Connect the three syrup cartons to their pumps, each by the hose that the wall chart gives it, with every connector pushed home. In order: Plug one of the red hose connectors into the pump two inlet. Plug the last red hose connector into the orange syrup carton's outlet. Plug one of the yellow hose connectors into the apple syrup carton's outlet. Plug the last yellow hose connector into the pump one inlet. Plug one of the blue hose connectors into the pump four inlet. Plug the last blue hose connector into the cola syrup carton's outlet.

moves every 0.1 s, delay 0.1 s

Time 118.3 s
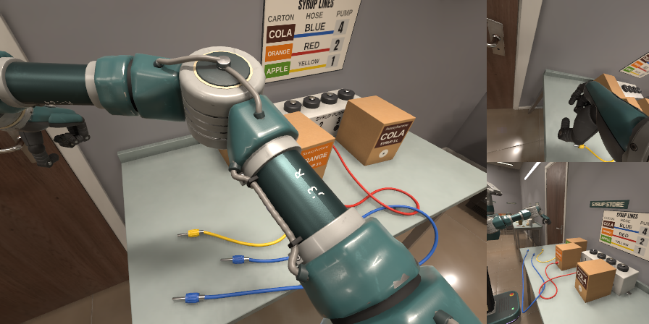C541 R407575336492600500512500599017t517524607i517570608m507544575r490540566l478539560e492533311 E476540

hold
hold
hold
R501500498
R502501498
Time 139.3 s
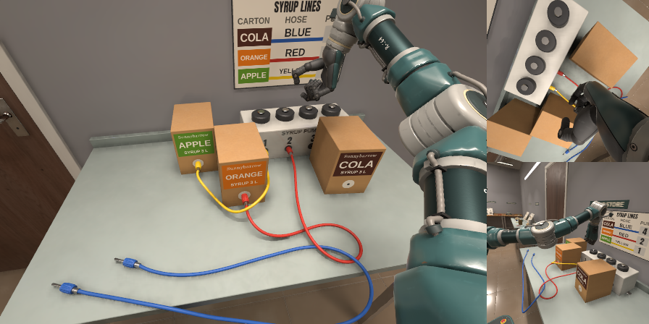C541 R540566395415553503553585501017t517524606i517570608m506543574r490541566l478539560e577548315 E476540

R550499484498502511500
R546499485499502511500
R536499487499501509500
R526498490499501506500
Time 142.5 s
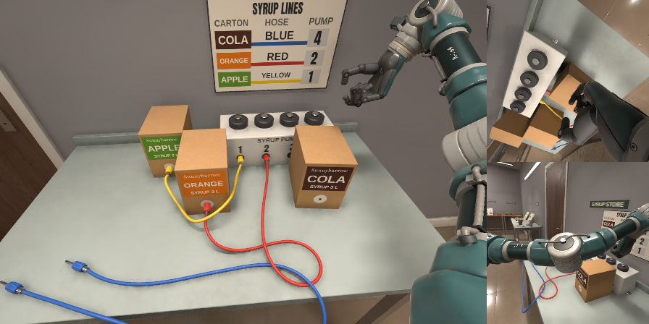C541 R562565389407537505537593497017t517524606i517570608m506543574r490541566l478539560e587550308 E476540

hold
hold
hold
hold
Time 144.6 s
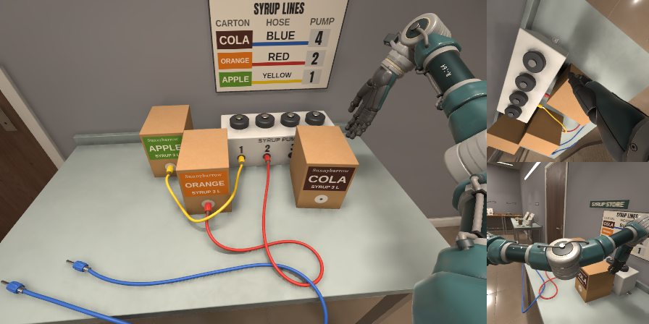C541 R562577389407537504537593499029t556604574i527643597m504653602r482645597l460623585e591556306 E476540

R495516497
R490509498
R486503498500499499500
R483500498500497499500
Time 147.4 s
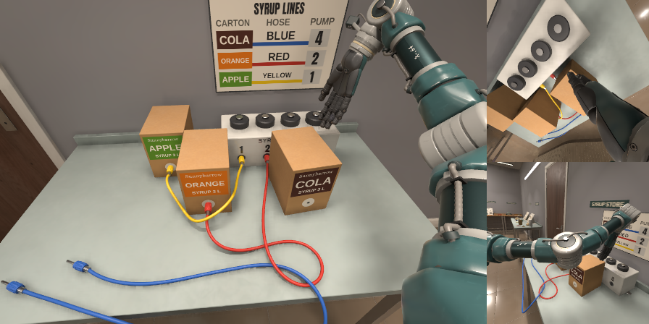C541 R540564385409537483537593507030t556604574i527644597m504653602r482645598l460623585e582552312 E476540

R462500481502493490500r501500500e498496500
R453501477504492488500
R448501476505491488500
R448502477505490488500
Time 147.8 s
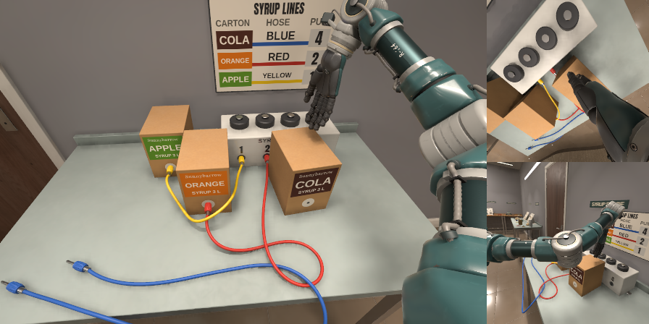C541 R524565377418551476549586516030t556604574i527644597m504653602r483645597l460623585e580551314 E476540

R448501477505490488500
R447500476506490488500e477488511
R447500475507490488500e475483510
R447500473507490488500e471480510
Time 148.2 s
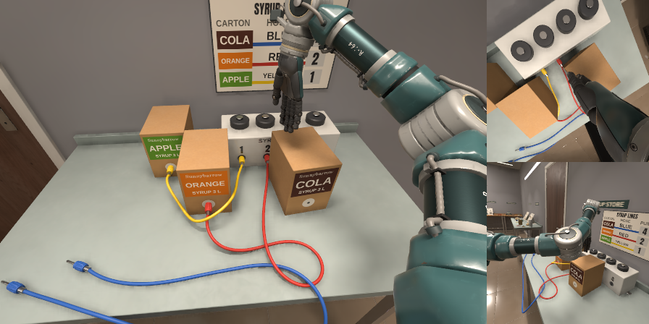C541 R502567367432567470560574530030t556604574i527644597m504653602r483645598l460623585e571546318 E476540

R447501473507490489500e468477509
R447501475508490489500e464473507
R446502475508491489500e460476506
R446502474509491490500e456477504
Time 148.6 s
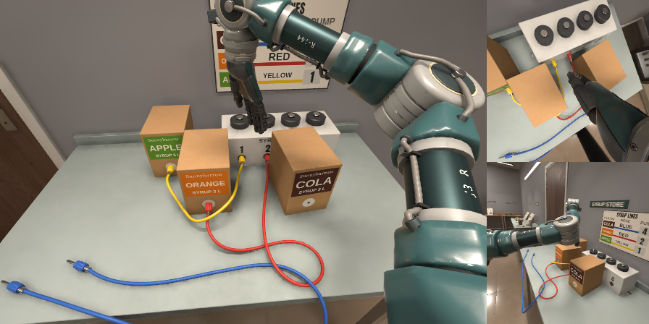C541 R481568357450581469566559547030t556604574i527644597m504653602r483645598l460623585e556535321 E476540

R447504475509490491500e454477501
R448504475510490491500e452480499
R448503474510490491500
R447502473510490491500e445484493
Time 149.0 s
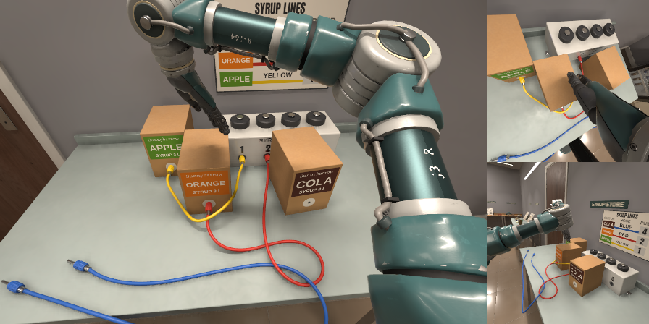C541 R459570347466591475565542563030t556604574i527644597m504653602r483645598l460623585e535527321 E476540

R447503473511490492500e445480486
R448503473512490492500e445484483
R449503474512490493500e445492482
R449503475511490493500
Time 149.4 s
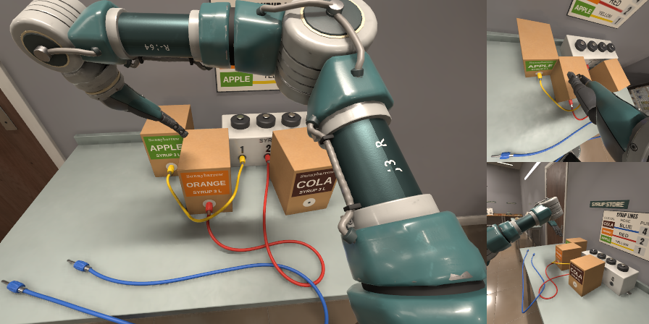C541 R438572337481597486559522578030t556604574i527644597m504653602r483645598l460623585e512520314 E476540

R450504476511490494500
R454504477511491495500e452511482
R464503481509493496500e462518488
R475502486507495498500
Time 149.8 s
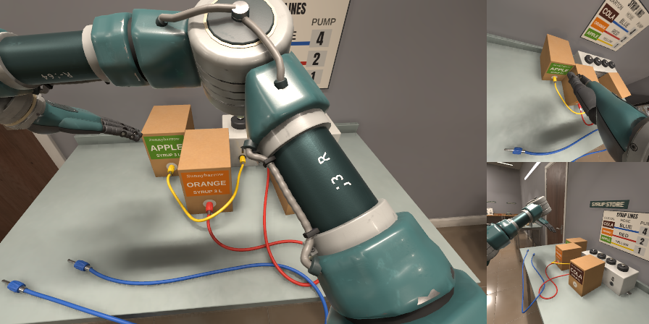C541 R418574328491600500549505587030t556604574i527644597m504653602r483645598l460623585e492523307 E476540

R488501493
R497500497501499500500
hold
hold
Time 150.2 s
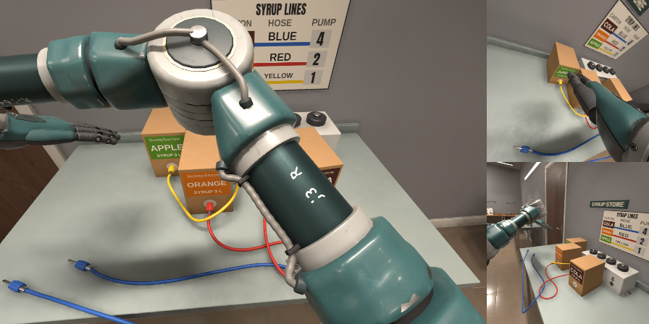C541 R413574326493600504546500589030t556604574i527644597m504653602r483645598l460623585e489524305 E476540

hold
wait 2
R501500500
hold
hold
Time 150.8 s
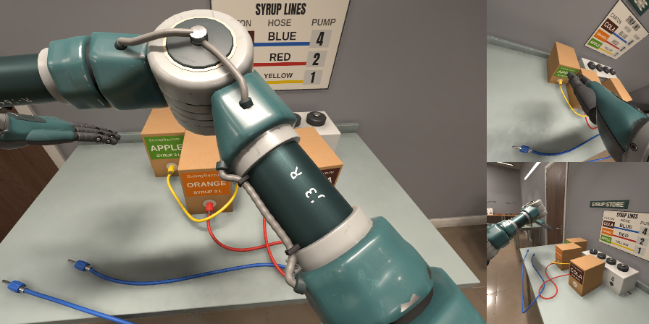C541 R414574326492600504546500589030t556604574i527644597m504653602r483645598l460623585e489524305 E476540

hold
B500501501
B500509509
B499523523
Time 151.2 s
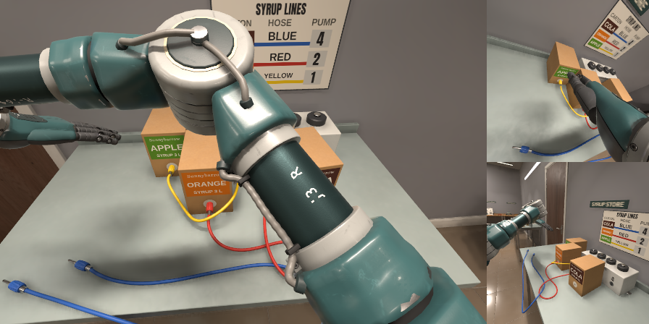C541 R413574326492600504546500589030t556604574i527644597m504653602r483645598l460623585e488524305 E476540

B498537538
B497545547
B498545548
B498537539
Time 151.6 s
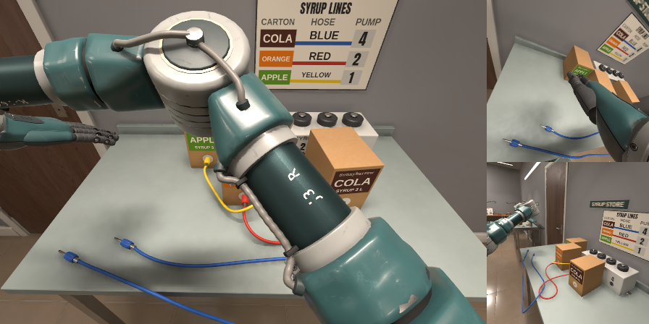C541 R413575326493600504545500589030t556604574i527644597m504653602r483645598l460623585e489525305 E476540

B499523524
hold
hold
hold
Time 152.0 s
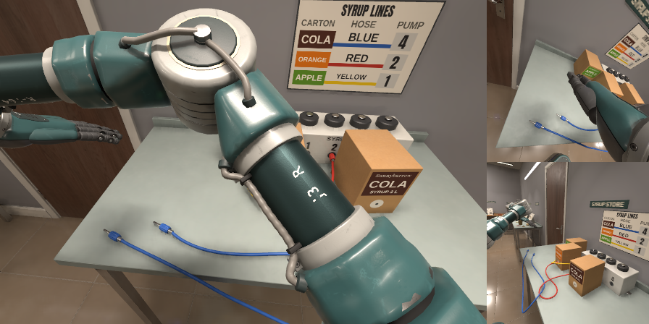C541 R415574327493600504546500589030t556604574i527644597m504653602r483645598l460623585e490524306 E476540

hold
R496500496
hold
hold
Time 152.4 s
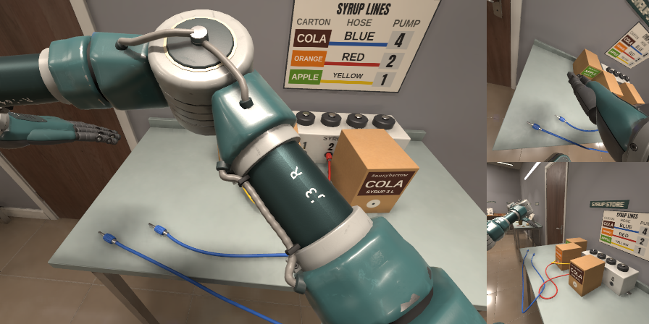C541 R414574326493600504545500589030t556604574i527644597m504653602r483645598l460623585e489524305 E476540

hold
hold
Rt507495503i498496504m500496504
Rt521473517i494486514m499470519r500483514l500496505
Rt518443535i491476520m500418516r503434521l504468518
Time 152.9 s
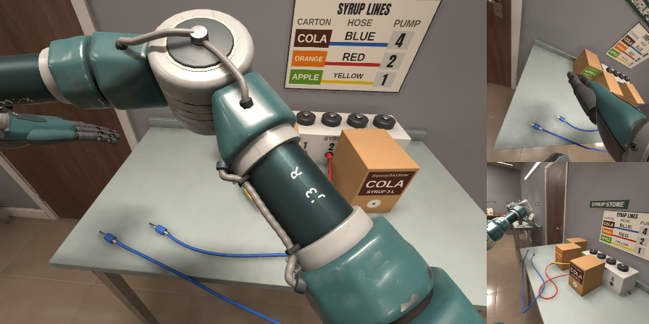C541 R414574326492600504545500589030t559601576i526642599m504651605r483645598l460623585e489524305 E476540

Rt489418545i491469521m502399478r506402492l514429507
Rt443408534i494474515m503424456r507416456l517423476
Rt447436517r504458449l511448459
Rt460464502m501494484l506484466
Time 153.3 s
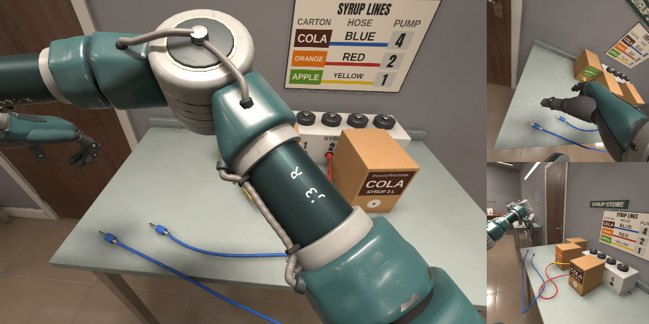C541 R414574326492600504546500589052t542510626i516609622m506546587r489542584l472544584e489524305 E476540

Rt485487497m500498493l505499489
R500500499t492500500i499498501m500500495r500500497l502501495
R500509498t496509501i499493502e498509504
R500520498t499514501i500489502e498520509
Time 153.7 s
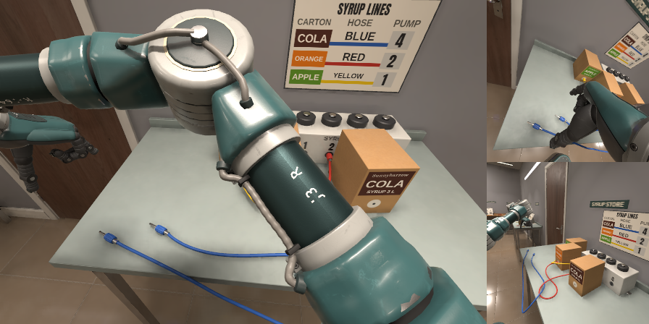C541 R414574326492600504546500589068t516490624i515605624m506543575r490540567l479539561e489525306 E476540

R499534499t500512499i500488501l500500499e497526510
R499544500t500509494i500493499e496530510
R498550499t500509488e495536510
R498552499t500511484i500495491e495543510
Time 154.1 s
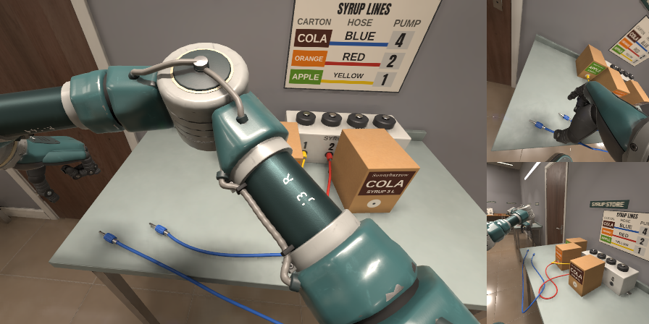C541 R413590326493600504545500589045t515506622i515590626m506544574r490540566l479539560e487538310 E476540

R498553498t501509487i501490484e497545508
R499553497t501511492i501489483e497544505
R500551496t501509497i501490489e496542502
R500548495t500506499i501490496
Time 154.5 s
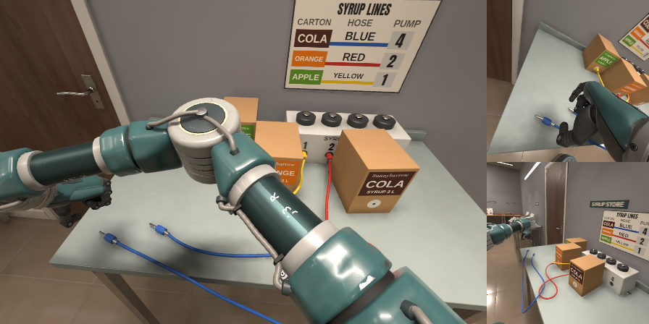C541 R412612326493600504545500589026t517519607i516578609m506544574r490540566l479539560e486556312 E476540

R499538496i500497500e498536498
R499526498i501496500e499528498
R500514499i500498500e501515499
R500505500
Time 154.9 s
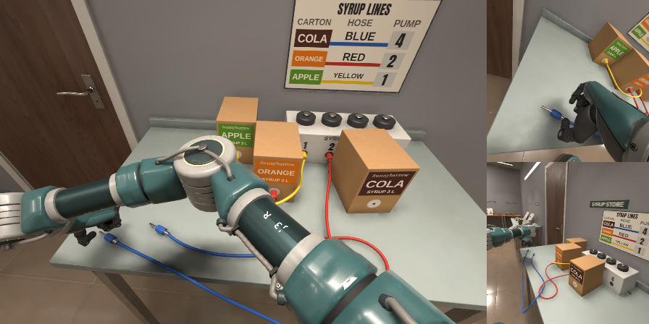C541 R412627325493600504545500589019t516524606i517572608m506544574r490540566l479539560e485567312 E476540

hold
Rt501503499i501496499m500500498r500501498l500500498
Rt501501500i500499500m500499500r500501500l501500500
R501507500500499500500i500501500
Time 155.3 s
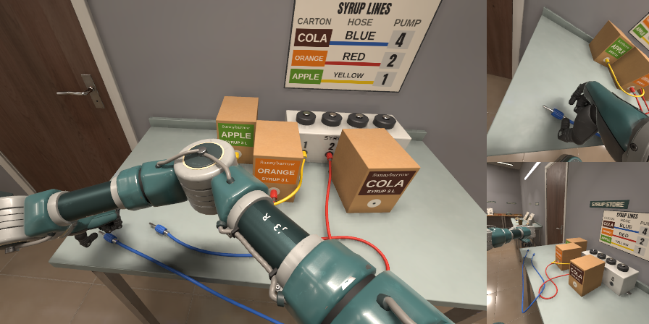C541 R412627325492600504545500589016t517525606i517568607m506544574r490540565l478539559e485567312 E476540

R501517501m500500501r500500501l500500501e502514499
R501523502i500501500e501523497
R500523501e501522496
R500521499
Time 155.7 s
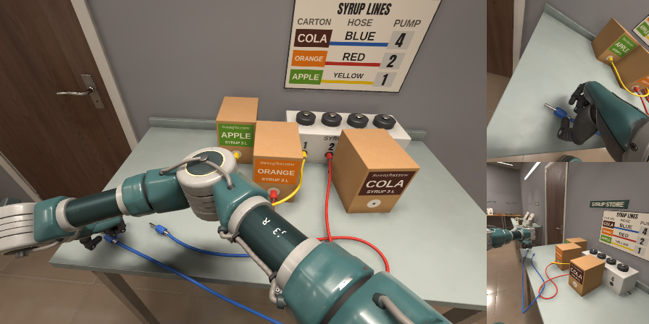C541 R412635326493600503545500589017t517525606i517570608m506543574r490540566l478539560e486574311 E476540

R500518498
R500511499
hold
R500500499500499501500
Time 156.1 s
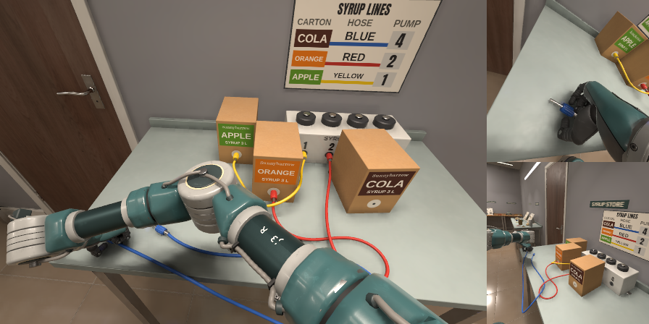C541 R412641326493600504545500589017t517525606i517570608m506544574r490540566l478539560e485577310 E476540

hold
hold
Rt500501500i500499500
Rt500505500i500495500
hold
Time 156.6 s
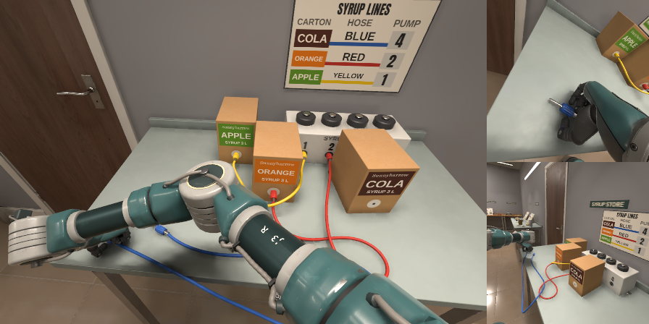C541 R412641326492600503544501590016t517525606i517569607m506544574r490540566l478539560e486577310 E476540

Ri500495500
R501500499i500495500
Rt500501500
Rt500502500i500495500
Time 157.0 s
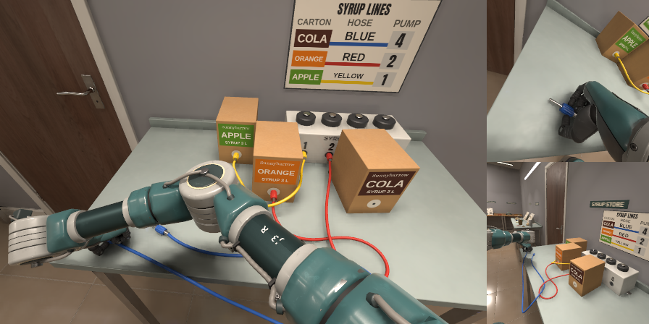C541 R412641326492600503544501590008t517530606i518563608m506544574r490540566l478539560e486577310 E476540

Rt500503500i501495500
Rt500499500i500498500
R500500499t501505497i501495497m500500499r500500499l501500499
Rt502515493i503487492m500500497r500500497l501500497
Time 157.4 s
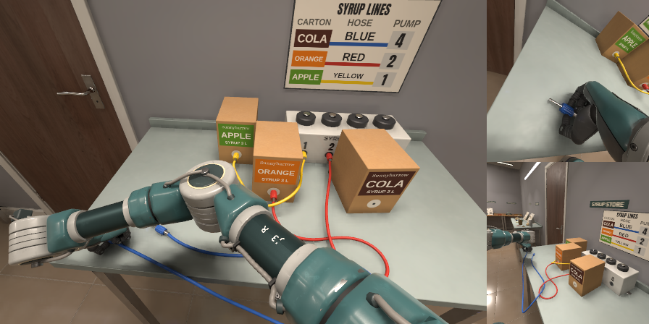C541 R412641326492600503544501590007t517530607i518560608m506544574r490540566l478539560e486577310 E476540

Rt503523487i505481487
Ri503481487m500500497r500500497
Rt503522488i502480487m500500497r500500497l501500497
Rm500500497
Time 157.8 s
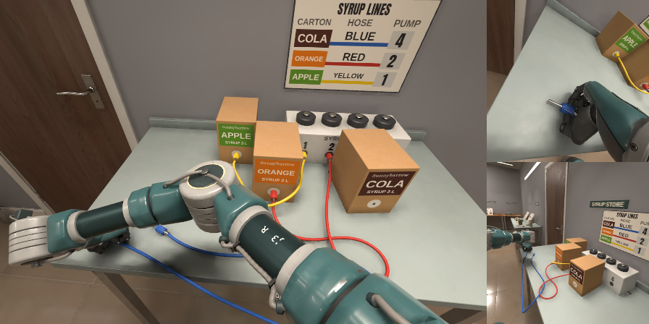C541 R412641326492600503544501590003t518533605i519559606m506544571r490540563l479539557e486577310 E476540

Rm500500497r500500497
R501499499m500500497r500500497l500500498
hold
R501499500m500500497r500501497l500501498
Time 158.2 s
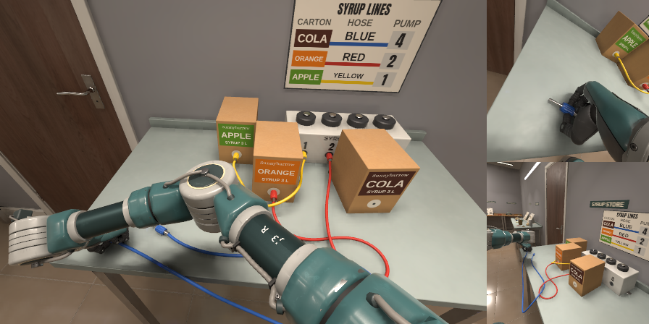C541 R412641326492600503544501590002t518534606i518559607m507544567r490540560l479539554e486577310 E476540

hold
hold
R501488500499503500500m500501498r499501499l500501499
R502476501498505501500
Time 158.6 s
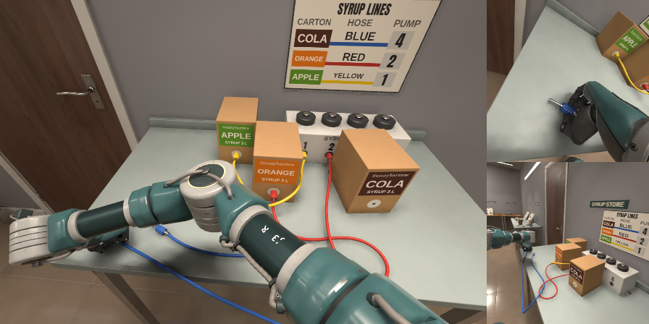C541 R412641326492600503544501590002t518534606i518559607m507544564r490541557l479540552e486576310 E476540

R505463502496507502500
R510456502495508503500r500501499l500501499
R516452506495508503500
R522454509495508502500e520465515
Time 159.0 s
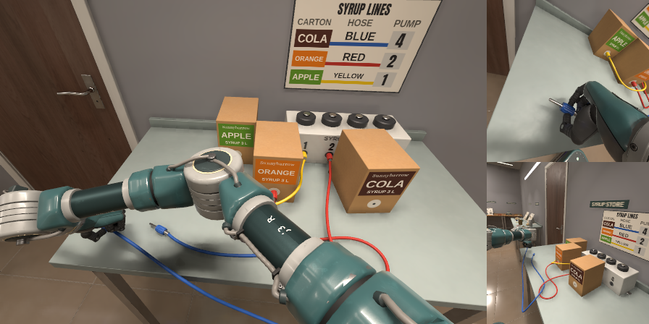C541 R415625327488599499553507584003t518534606i518559607m507545563r490542556l478541551e490568315 E476540

R527458512496507502500
R531461514496506502500
R535465515496506502500e532442510
R538467516497505501500e536437507
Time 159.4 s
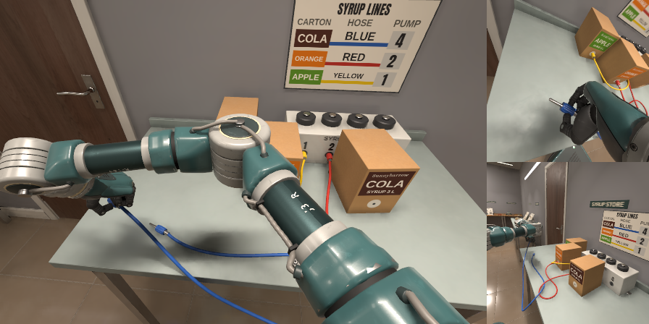C541 R426608332484599494561515578003t518534606i518559607m507545563r490542556l478542551e503551321 E476540

R540465516498505501500e539458506
R539469515497504501500e538472504
R536469516497505502500e535473501
R532471514498504501500e531472497
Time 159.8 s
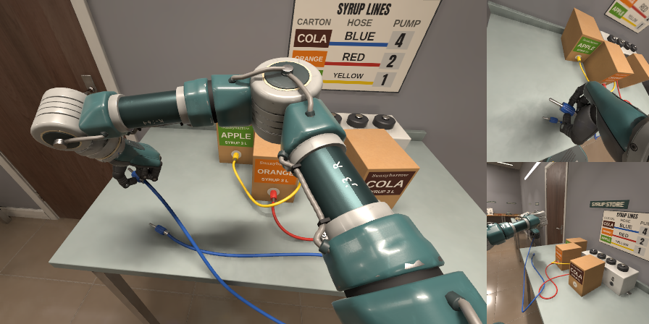C541 R443594339481598492566519573003t518534606i518559607m507545563r490542556l478542551e519535323 E476540

R524477510498503501500e523479497
R517484506499502500500
R509493503
hold
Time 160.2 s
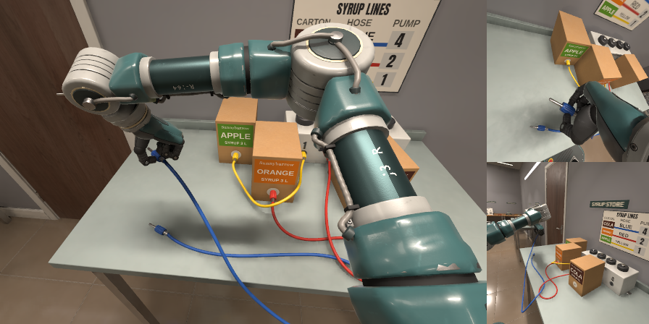C541 R452586344479597490568521570003t518534606i518559607m507545563r490542556l478542551e527529322 E476540

hold
hold
hold
hold
hold
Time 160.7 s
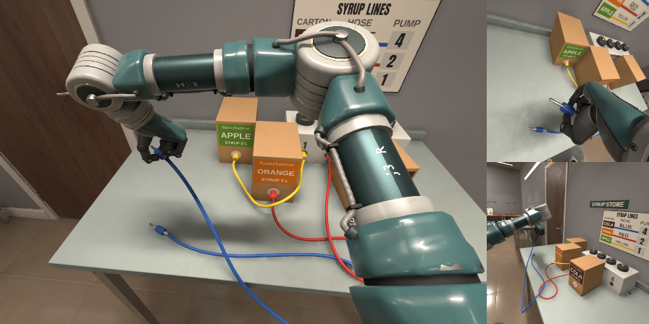C541 R452585344480597490569521570003t518534606i518559607m507545563r490542556l478542551e527529322 E476540

hold
R499499498
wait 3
B501498497
B503493489
B505486478
B508479465
